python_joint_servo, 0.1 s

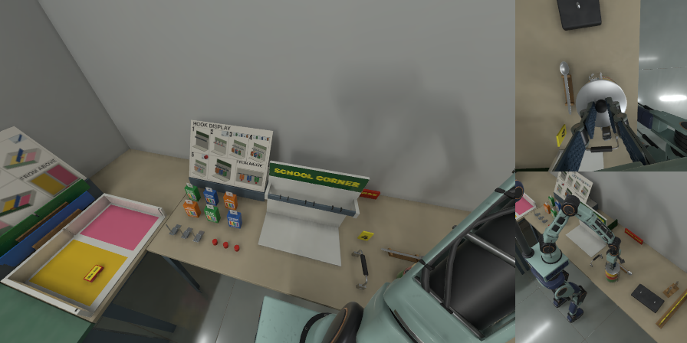R joints 31 28 -26 113 17 44 11, 302 -349 166, 0 1 -100, -98 -21 0, 22. Torso joints 398. Base. Camera 0 156 739, 70 19 -69, 25 -97 0
arm.servo_j([0.536, 0.482, -0.455, 1.969, 0.302, 0.762, 0.194])
arm.gripper.move(0.022)
torso.move(0.398)
base.move(0.000, 0.000, 0.000)

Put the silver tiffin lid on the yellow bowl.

arm.servo_j([0.537, 0.483, -0.453, 1.969, 0.302, 0.761, 0.189])
arm.gripper.move(0.010)
